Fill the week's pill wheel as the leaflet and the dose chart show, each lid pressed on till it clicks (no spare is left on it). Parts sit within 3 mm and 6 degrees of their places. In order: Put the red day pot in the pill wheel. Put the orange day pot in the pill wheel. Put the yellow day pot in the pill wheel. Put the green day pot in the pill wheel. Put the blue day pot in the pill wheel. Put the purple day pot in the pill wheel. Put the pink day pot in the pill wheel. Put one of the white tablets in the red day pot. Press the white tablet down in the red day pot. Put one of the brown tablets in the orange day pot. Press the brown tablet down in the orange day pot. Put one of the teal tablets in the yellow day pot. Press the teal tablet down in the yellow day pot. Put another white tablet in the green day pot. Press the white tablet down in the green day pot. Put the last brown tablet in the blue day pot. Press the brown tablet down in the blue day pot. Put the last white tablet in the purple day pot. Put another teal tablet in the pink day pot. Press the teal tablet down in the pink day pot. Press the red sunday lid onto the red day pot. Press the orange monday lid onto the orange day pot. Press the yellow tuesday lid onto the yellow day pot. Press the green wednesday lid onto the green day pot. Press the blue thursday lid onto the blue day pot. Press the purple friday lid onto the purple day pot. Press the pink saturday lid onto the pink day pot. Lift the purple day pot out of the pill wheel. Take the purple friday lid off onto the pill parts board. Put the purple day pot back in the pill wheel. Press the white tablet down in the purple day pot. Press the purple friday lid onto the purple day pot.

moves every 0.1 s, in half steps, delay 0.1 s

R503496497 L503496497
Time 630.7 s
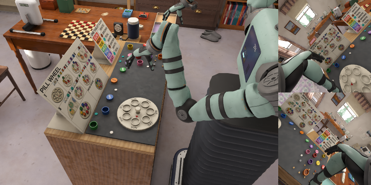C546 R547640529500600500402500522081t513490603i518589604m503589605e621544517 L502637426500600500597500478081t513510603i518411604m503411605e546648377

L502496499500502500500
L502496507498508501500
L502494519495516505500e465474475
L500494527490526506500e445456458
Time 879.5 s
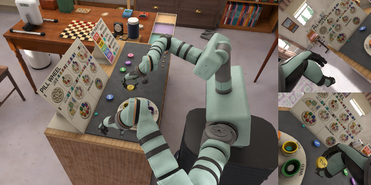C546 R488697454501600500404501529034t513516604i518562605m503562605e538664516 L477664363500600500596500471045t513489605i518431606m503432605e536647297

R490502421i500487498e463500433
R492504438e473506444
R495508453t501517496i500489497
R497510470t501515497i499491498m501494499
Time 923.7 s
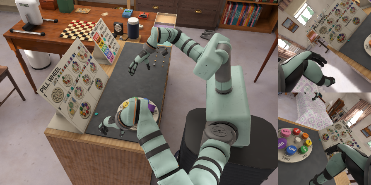C546 R502674465500600499410500456081t513489603i518588604m503589605e555664533 L477664363500600500596500471045t513489605i518431606m503432605e536647297

R501496502
R502498500500500500500
hold
hold
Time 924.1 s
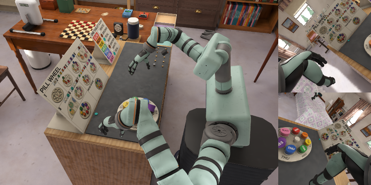C546 R502674466500600500410500457081t513489603i518588604m503589605e556664533 L477664363500600500596500471045t513489605i518431606m503432605e536647297

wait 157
L504498507
L508502516502500500500
L515508531504500499500
L521514542504500499500
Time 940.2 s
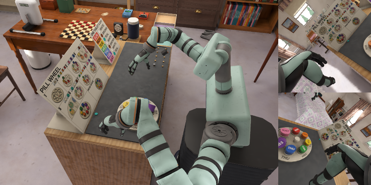C546 R502674466500600500410500457081t513489603i518588604m503589605e556664533 L477665365500600501596500471045t513489605i518431606m503432605e535647297

L527518558507500498500
L534524572509500496500
L540528582509500496500
L545530585511500499500
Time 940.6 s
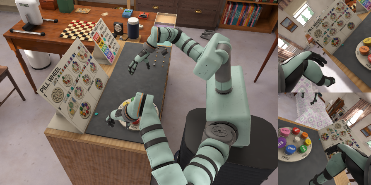C546 R502674466500600500410500457081t513489603i518588604m503589605e556664533 L482670377502600506596500471045t513489605i518431606m503432605e530647301

L551532587511500497500
L553532585511500497500
L554532583511502497500
L555532579513502497500
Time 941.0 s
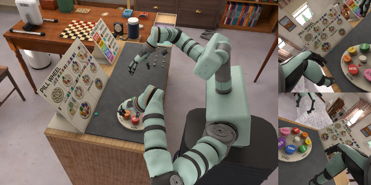C546 R502674466500600500410500457081t513489603i518588604m503589605e556664533 L493677396504599513596500472045t513489605i518431606m503432605e519648310

L557532578513500497500
L560532574511500497500
L558532568511500497500
L554532558509500496500
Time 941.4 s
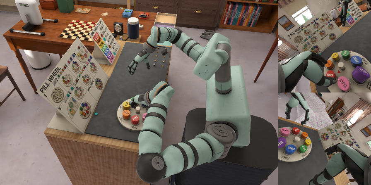C546 R502674466500600500410500457081t513489603i518588604m503589605e556664533 L505685414506597521596500471045t513489605i518431606m503432605e509648325

R502496499 L544530546507500496500
L535528535507500498500
L523524522
L516516512
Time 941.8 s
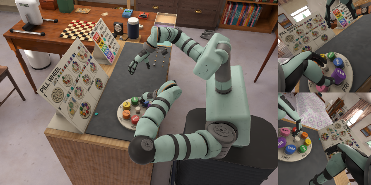C546 R502674466500600500410500457081t513489603i518588604m503589605e556664533 L514692426508596527596500471045t513489605i518431606m503432605e504649338

L509508504502502499500
L504504499
hold
hold
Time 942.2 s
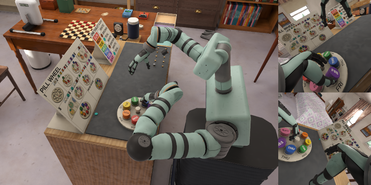C546 R502674466500600500410500457081t513489603i518588604m503589605e556664533 L516696427509595528596499471045t513489605i518431606m503432605e502651341

hold
hold
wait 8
L500508498500504502500
L501518496500506502500
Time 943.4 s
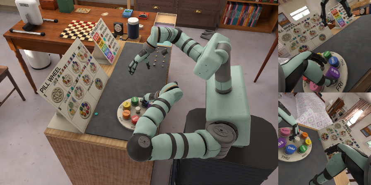C546 R502674466500600500410500457081t513489603i518588604m503589605e556664533 L516697427509596528595500469045t513489605i518431606m503432605e502652340

L503524497500504500500
L502524499
L502520500
L504516501t500498500i499503500m500503500
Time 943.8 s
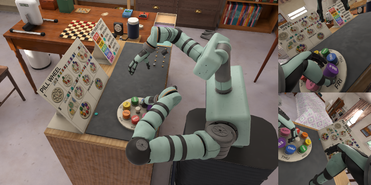C546 R502674466500600500410500457081t513489603i518588604m503589605e556664533 L516702427510596528595500468045t513489605i518431606m503432605e502656340

L504512501t500495500i499505500m500505500
L502506500i500505500
L502502500t500495500i500505500m500505500
Lt500495500i500506500m500505500
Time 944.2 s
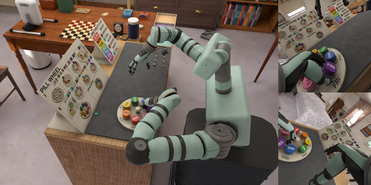C546 R502674466500600500410500457081t513489603i518588604m503589605e556664533 L516704427510596528595500468037t513486605i518436606m503436605e501659341

Lm501500500
Lt501485497i500510498m500504499
Lt503470490i499518494m500509497
Lt504464485i499524491m500513495
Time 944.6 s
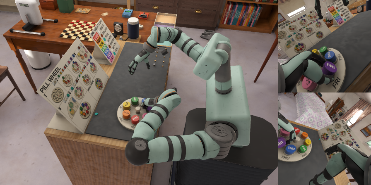C546 R502674466500600500410500457081t513489603i518588604m503589605e556664533 L516704427510596528595500468033t513483605i518439606m503437605e501659341

Lt503468487i499522492m500512496
Lt503470489m501513497
Lt502472490i500521494m501511497
Lt502474492i501519495m501510498
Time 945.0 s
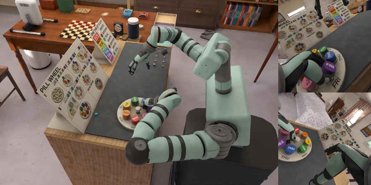C546 R502674466500600500410500457081t513489603i518588604m503589605e556664533 L516705427510596528595500468031t513482604i517439605m503439605e501659341

Lt501478494i501515496m500508498
Lt501483496i500513497m500506498
Lt501487497i499510498m500505498
Lt501489498i499508499m500504499
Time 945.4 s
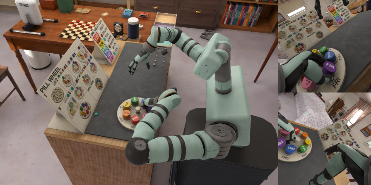C546 R502674466500600500410500457081t513489603i518588604m503589605e556664533 L516705427510596528595500468032t513483605i518439605m503438605e501659341

Li500508498m500505499
Lt501484497i500511498m500506499
Lt501479495i500514496m500508498
Lt502477494
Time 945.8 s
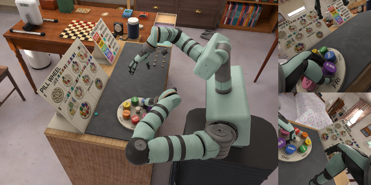C546 R502674466500600500410500457081t513489603i518588604m503589605e556664533 L516704427510596528595500468032t513484605i518440606m503438605e501659341

Lt502478494
Lt502479495
Li499513497
hold
hold
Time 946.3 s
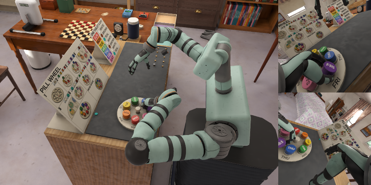C546 R502674466500600500410500457081t513489603i518588604m503589605e556664533 L516704427510596528595500468032t513483605i518440605m503439605e501659341

Lt502481495i500512497m500507498
hold
hold
Li499512497
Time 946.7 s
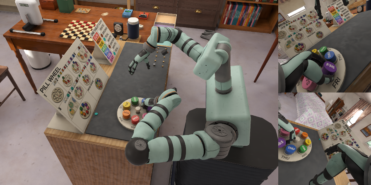C546 R502674466500600500410500457081t513489603i518588604m503589605e556664533 L516704427510596528595500468032t513483605i518440605m503439605e501659341

hold
hold
hold
hold
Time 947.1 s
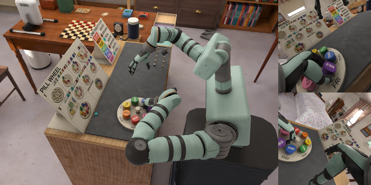C546 R502674466500600500410500457081t513489603i518588604m503589605e556664533 L516705427510596528595500468032t513483605i517439605m503439605e501659341

hold
Rt500508502i499497501m500498500 L502492499
Rt500514502i499492501m500492500 L502488499
Rt500517501i500488501m500488500 L502482499
Ri500489500m500488500 L502476499
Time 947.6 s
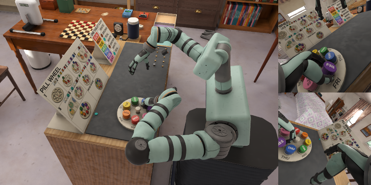C546 R502674466500600500410500457073t513498605i517583606m503585605e556664533 L516703427510596528595500468032t513483605i517439605m503439605e501658341

Rt500509500i500491500m500488500 L502470500
Rt500505500i500491500m500490500 L502468500
Rt500508500i500497500m500498500 L500472498
Rt501521497i500490499m500496499 L500476498
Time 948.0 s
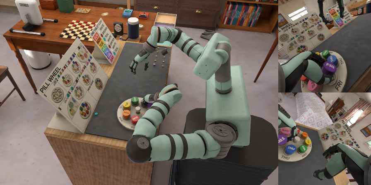C546 R502674466500600500410500457049t513509605i518571606m503571605e556664533 L516697427510596528595500468032t513483605i517439605m503439605e502654340

Rt499500500i500498500m500498500 L495478495505502497500
Rt500507499i500493499m500494499 L488476489507502496500
Rt500490501i500502500m500499500 L480478481512502493500
R503496497i500502500 L471482476517504490500
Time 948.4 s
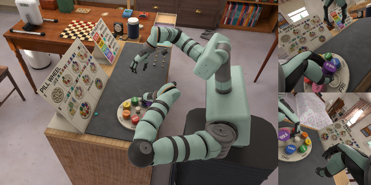C546 R502674466500600500410500457036t513518604i518565605m503567605e556664533 L514693426512594531594499467032t513483605i517439605m503439605e503653336

R500496490 L460488470520506486500
R496498483500498500500t500496500 L451492463524506485500t500481495i500513497
R489498469500494500500 L448496458527506484500
R482496454500490500500 L446500458529508482500
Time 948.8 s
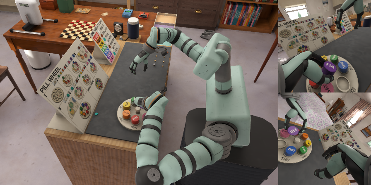C546 R501674463500600500410500456044t513511605i518568605m503568605e554664532 L505691419524586545592495462031t513483604i518439605m503439605e510661319

R476496438500488500500 L445500458530508480500
R469498424500486500500e437510439 L445500458529508482500
R466498413500484502500e433512428 L444502459529508482500
R463498407500484502500e437508421 L444504459529506482500
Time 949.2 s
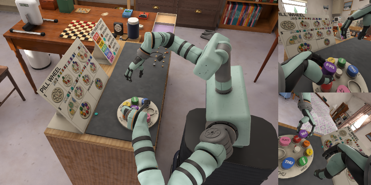C546 R495674449501600500415501447045t513511604i518568605m503568605e544664522 L493691411538570560589491455032t512483604i518440605m503439605e520668304

R462496404500482502500e442508416 L446508460529506482500e514556487
R464496405500482502500e450508411 L448516460529508482500
R464498405500482502500 L452526461529506484500
R464500405500482502500 L459530467524506485500
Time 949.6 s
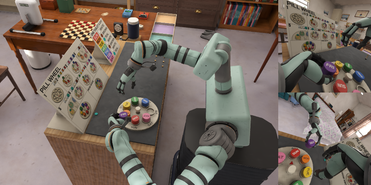C546 R486674427501600500423501436045t513511604i518568605m503568605e531664504 L480693401550549572585490448032t512483604i518440605m503439605e524678301

R463508407500482502500 L467532475519506488500
R464518411499484504500 L474528481516504492500
R470532423497486503500 L484518488510502494500e498546518
R475542436498488501500 L493508494505502497500t502481496i499512497e496536516
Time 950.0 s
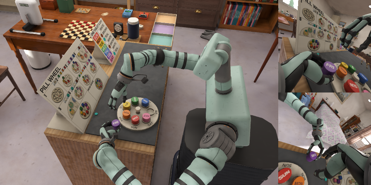C546 R477677407501600501432501426045t513511604i518568605m503568605e525665483 L473700396556534576582491443032t512483604i518440605m503439605e525691303

R483542453498490501500 Le495518511
R488536466499494504500
R494522482499496504500
R499512494
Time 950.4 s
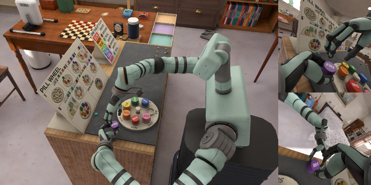C546 R473686397500600501437501422045t513511604i518568605m503568605e524670472 L472701395557532576582491443032t512483605i517440605m503439605e525695304

hold
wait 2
L502496500t502482496
R504498501
R503506503500492498500
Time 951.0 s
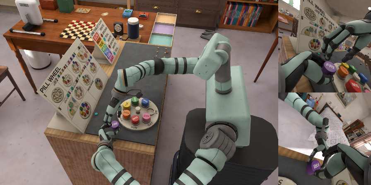C546 R473688396500600500437500422045t513511604i518568605m503568605e524671471 L472701395557532576582491443032t512483605i517440605m503439605e525695304

R503516503503486497500
R503522503503490497500
R504522501
R504518501
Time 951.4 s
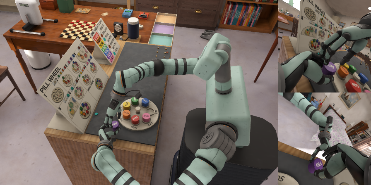C546 R473691396502600502443502418045t513511604i518568605m503568605e524673471 L472701395557532576582491443032t513483605i517440605m503439605e525695304

R503516503
R501510502
R502506500
R504502501
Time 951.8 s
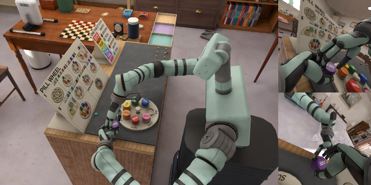C546 R473696396502600502443502418045t513511604i518568605m503568605e524676471 L472701395557532576582491443032t513483605i517440605m503439605e525695304

hold
hold
Rt500503500i500497500m500498500 Lt502478494i500514496m501508497
Rt500506500i500495500m500492500 Lt503468489i500520494m501511496
Ri500495500m500490500 Lt503467488i500521493m501512496
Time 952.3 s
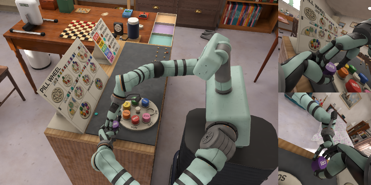C546 R473696396502600502443502418045t513511604i518567605m503568605e524677471 L472701395557532576582491443032t513483605i517440605m503439605e525695304

Rt500505500i500495500m500495500 Li499521493m500512496
Rt500501500i500495500m500501500
Rt500506499i500496499m500498499
Rt501518496i500489497m500493498
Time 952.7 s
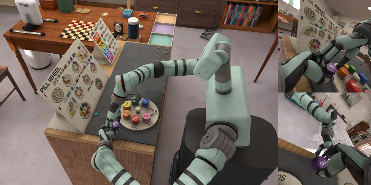C546 R473696396502600502443502418036t513515605i518563606m503563605e524677471 L472701395557532576582491443031t513483605i517440605m503439605e525695304

Rt502523494i499486497m501490498
Ri499486497
Rt502522494i499485497m501490498
hold
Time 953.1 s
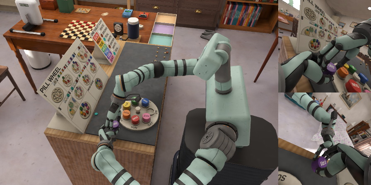C546 R473696396502600502443502418033t513517604i518562605m503562605e524677471 L472701395557532576582491443031t513483605i517440605m503439605e525695304

Rm500490497
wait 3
L501496502t503469489m501511497
hold
hold
Li500520494
R504494501
hold
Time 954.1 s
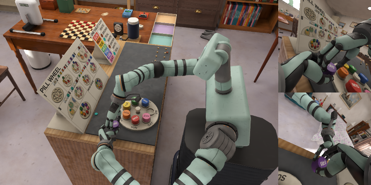C546 R473696396502600502443503418032t512517604i518561605m503562605e524677471 L472701395557532576582491443031t513483605i517440605m504439605e525695304

R504492501 Lt502470489
R502490500t503526492i499483495 L503498503
R502490500t504529490i499481494m501488496
R504490501t504531489i499480494
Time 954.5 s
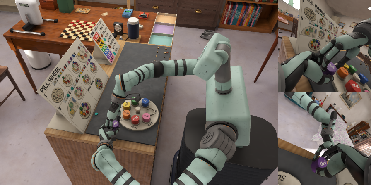C546 R473696396502600502443503418032t513517604i518561605m503562605e524676471 L472700395557532576582491443031t513483604i517440605m504439605e525695304

R503490503t503528491i500482495 Lt503468488i500521493m500512496
Rt502522494i500486496m501491497 Lt504467488
R501492502t501521495i499487497m501492498
R502490500t501520495 L502496500t503468489
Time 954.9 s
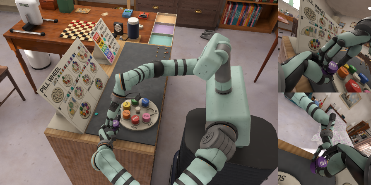C546 R473694396502600502443502418032t514517604i518561605m503561605e524675471 L472701395557532576582491443031t512483604i518440605m504439605e525695304

R504490501i499488497 Lt503469489i499520494m500511496
R504490501t501519495m501493498 Lt503470490i499519494
R501490502
R501490502t501521495i499487497m500492498 Lt503471491
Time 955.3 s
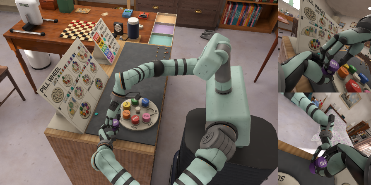C546 R473693396502600502443502418033t513516604i518561605m503561605e524674471 L472701395557532576582491443031t512483604i518440605m503439605e525695304

R504488501t501523494i499486496m500491497
R504488501
hold
hold
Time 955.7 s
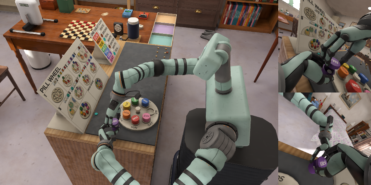C546 R473691396502600502443502418032t513516604i518561605m503561605e524673470 L472701395557532576582491443031t512483605i518440605m503439605e525695304

hold
R503496503
R503496505500502502500
R500500510500508502500
R498504518498512500500
R496506526498518500500
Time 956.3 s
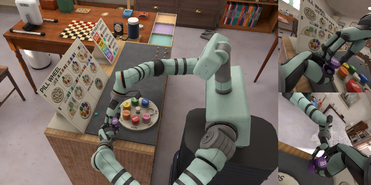C546 R472691397501600502441502419032t513516604i518561605m503561605e524673471 L472701395557532576582491443031t512483605i518440605m503439605e525695304

R492510533500524500500 Lt503470490m500510497
R490512541502530500500
R489514545500534502500 L503498503498500501500
R488516549500534502500 L503502503495500503500t504467488i500521493m500511496
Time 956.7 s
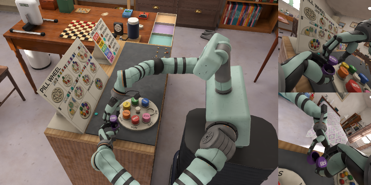C546 R470694404502600501427502431032t513516604i518561605m503561605e524675477 L472701395557532576582491443031t512483605i518440605m503439605e525695304

R488518550500536500500 L501504502495500503500m500512496
R486516548500536500500 L501504502495500505500i499521493
R486516548500536502500t500523494 L501504504494500507500
R488516549500536502500 L501506504492500508500
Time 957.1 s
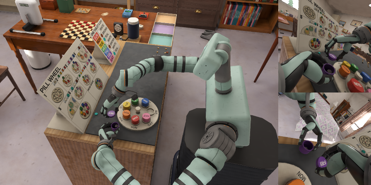C546 R466699415501600500410501456032t513516604i518561605m503561605e525677486 L472703396556537574582491443031t513483605i518440605m503439605e524695304

R488516549500536500500 L503508505490500508500
R488518549502536500500 L503508505490500508500
R489520545501534502500 L501508504492500508500
R490520539500528502500 L501506504491500510500
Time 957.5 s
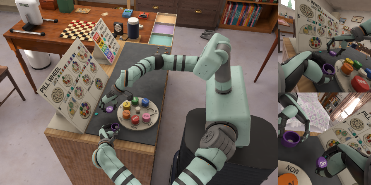C546 R463703425501600500402501480032t512516604i518561605m503561605e526677489 L472705396554544572582492444031t513483605i518440605m502439605e524694304

R492518531500524500500 L503506505489500510500
R496514524500518500500 L503506505490500508500
R498512518502512500500 L501506504492500506500
R500506510 L501506504495500505500
